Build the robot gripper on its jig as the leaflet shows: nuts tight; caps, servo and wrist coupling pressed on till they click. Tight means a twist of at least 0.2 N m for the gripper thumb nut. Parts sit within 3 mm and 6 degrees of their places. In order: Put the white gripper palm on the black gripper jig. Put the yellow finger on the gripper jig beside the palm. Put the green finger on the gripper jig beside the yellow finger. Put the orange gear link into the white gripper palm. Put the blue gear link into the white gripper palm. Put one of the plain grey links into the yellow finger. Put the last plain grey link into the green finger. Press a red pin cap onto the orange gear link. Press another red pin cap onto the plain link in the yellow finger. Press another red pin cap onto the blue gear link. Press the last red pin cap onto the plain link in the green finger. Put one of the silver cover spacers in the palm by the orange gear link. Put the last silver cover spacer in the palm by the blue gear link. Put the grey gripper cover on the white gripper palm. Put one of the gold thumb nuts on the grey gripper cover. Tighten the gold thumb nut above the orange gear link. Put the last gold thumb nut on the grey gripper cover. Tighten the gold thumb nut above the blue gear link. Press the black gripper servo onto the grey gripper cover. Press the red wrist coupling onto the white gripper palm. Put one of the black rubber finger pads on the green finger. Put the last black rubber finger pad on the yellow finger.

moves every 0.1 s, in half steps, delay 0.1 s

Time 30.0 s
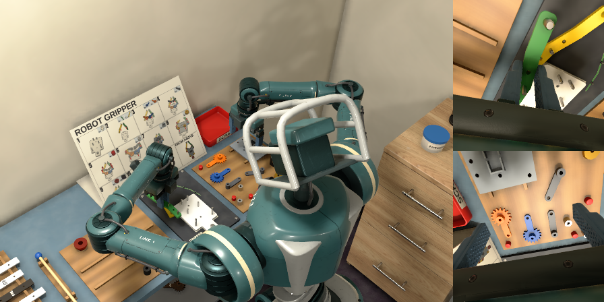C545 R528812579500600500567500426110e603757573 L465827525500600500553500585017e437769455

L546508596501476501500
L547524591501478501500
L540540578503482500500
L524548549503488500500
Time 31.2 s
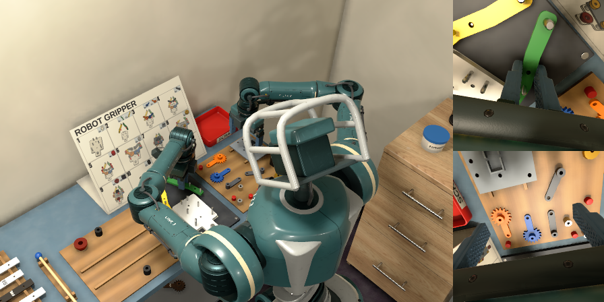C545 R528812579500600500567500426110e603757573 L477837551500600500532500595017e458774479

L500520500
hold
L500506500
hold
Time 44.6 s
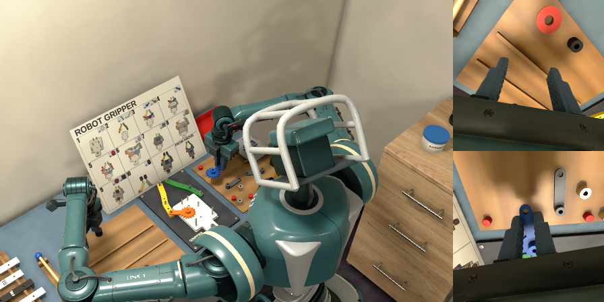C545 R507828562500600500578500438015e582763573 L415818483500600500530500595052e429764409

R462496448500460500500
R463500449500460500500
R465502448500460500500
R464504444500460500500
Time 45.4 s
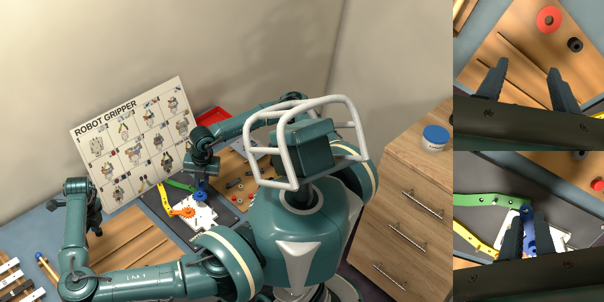C545 R492829541500600500599500487015e563765568 L415818483500600500530500595052e429764409

hold
hold
hold
R499504501500498500500
R499508501
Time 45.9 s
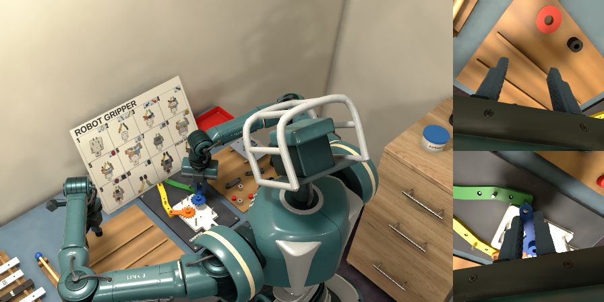C545 R491831539500600500599500489015e560766567 L415818483500600500530500595052e429764409

R500514500
R501514499
R501510499
hold
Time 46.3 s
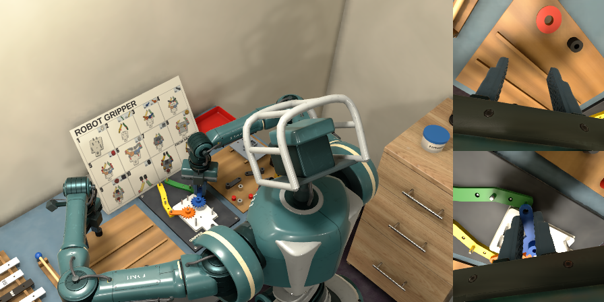C545 R491833539500600500599500490015e560767567 L415818483500600500530500595052e429764409

hold
hold
R500506500
R500514500497498500500
hold
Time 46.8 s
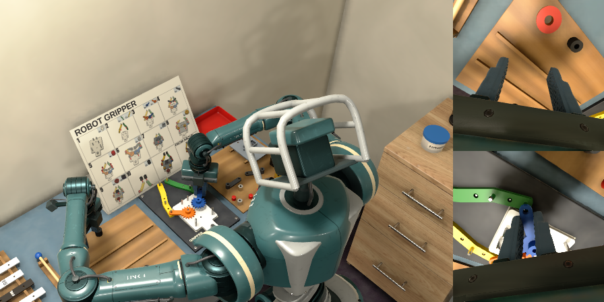C545 R492834539500600500599500490015e560767567 L415818483500600500530500595052e429764409

R500504500
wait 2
R500510500
R500520500
R500516500
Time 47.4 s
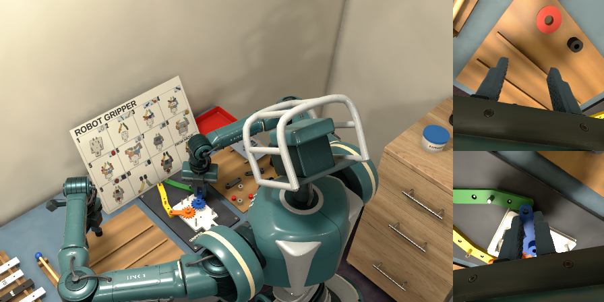C545 R491836539500600499600500491015e560769567 L415818483500600500530500595052e429764409

R500508500
hold
hold
R500496500506502497500
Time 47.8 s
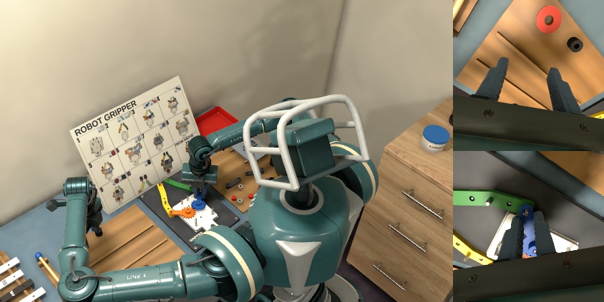C545 R491838539500600498600500491015e560770567 L415818483500600500530500595052e429764409

R500488500510502496500
R500488500
hold
hold
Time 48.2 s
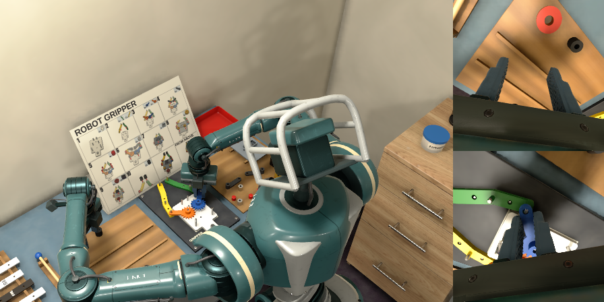C545 R491836539502600503599499490015e559768566 L415818483500600500530500595052e429764409

hold
hold
R500502500501502499500
R500510500
R499516499
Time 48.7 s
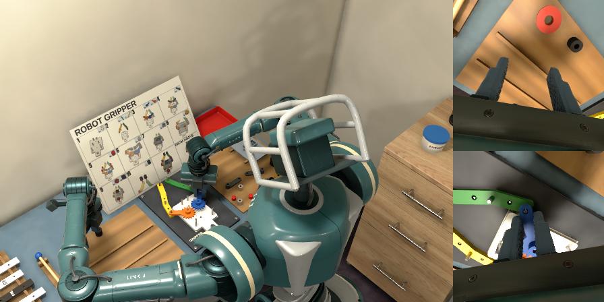C545 R491836539502600503599498489015e559768566 L415818483500600500530500595052e429764409

R500512500
R500504500
hold
hold
R500500500500500500515
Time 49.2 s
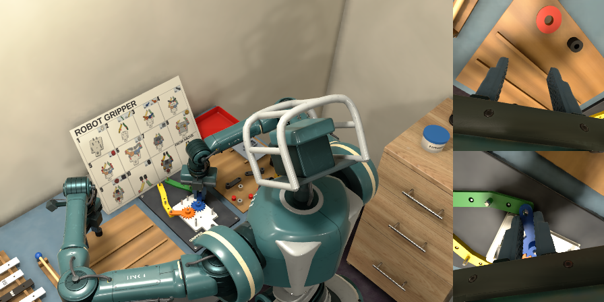C545 R491838539502600503599498489015e558769566 L415818483500600500530500595052e429764409

R500500500500500500509
hold
hold
R500490500
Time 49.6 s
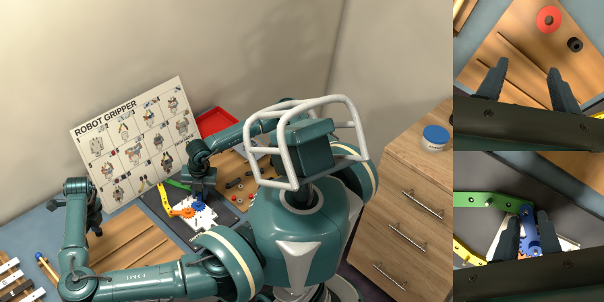C545 R491838539502600503599498489024e558769566 L415818483500600500530500595052e429764409

R500472500
R518454510500510500500
R547446530499528501500
R572458548499548501504e581474531
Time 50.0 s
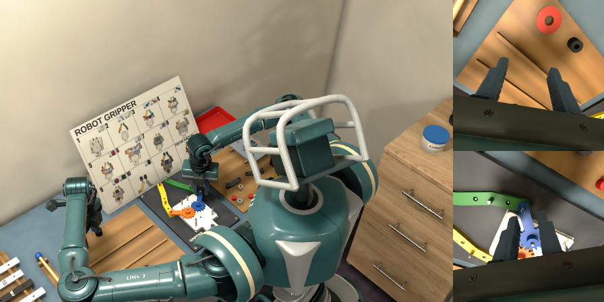C545 R494832541502600503599498484024e560766567 L415819483500600500530500595052e429764409

R587478555499562501500e595478529
R593496555497572500500e607492523
R596504555499576501500
R596504555499576501500
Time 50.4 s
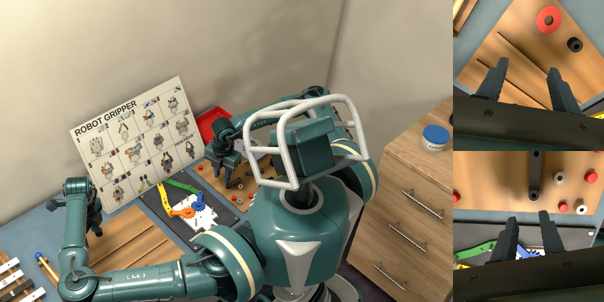C545 R512827552502600501581499441028e579762573 L415819483500600500530500595052e429763409

R594502557500576500500
R590506555500574500500
R587518555500568500500
R569532545500552500500
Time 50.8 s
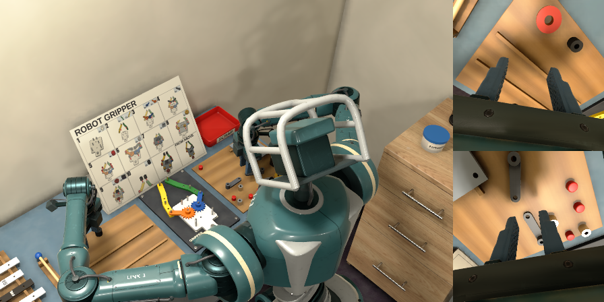C545 R531829564501600500539500408028e602763573 L415818483500600500530500595052e429763409

R539542527500532500500
R512536510500516500500
R503518503
R500504500
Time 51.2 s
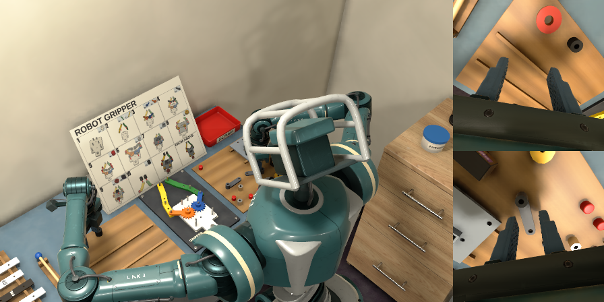C545 R539836569500600499518499402028e612765571 L415818483500600500530500595052e429763409

hold
hold
R498510504
R498520507500498500500
R498524504
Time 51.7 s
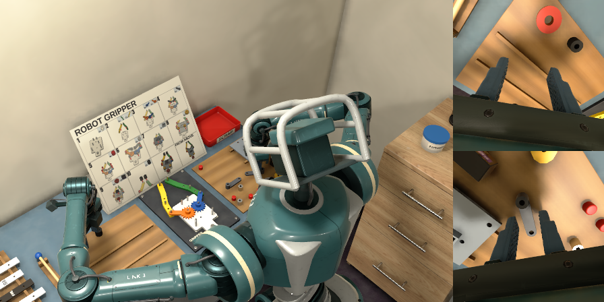C545 R539837570500600500518500402028e612766571 L415818483500600500530500595052e429763409

R500522500
R500514500
hold
hold
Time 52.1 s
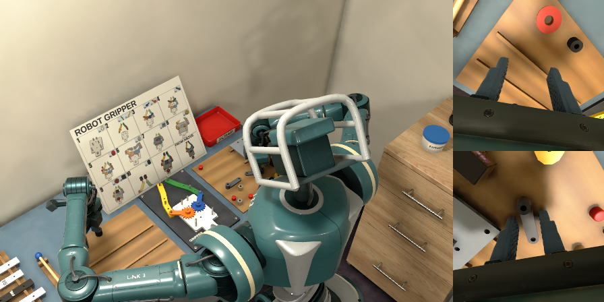C545 R538841570500600500519500402028e611767571 L415818483500600500530500595052e429763409

R500500500500500500480
hold
hold
hold
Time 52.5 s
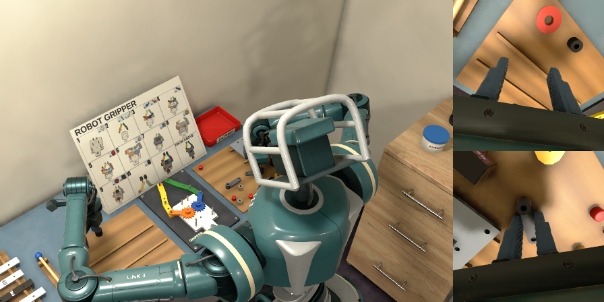C545 R538841570500600500519500402016e611768571 L415818483500600500530500595052e429763409

hold
hold
R500480500e501484501
R497460497
R479438489
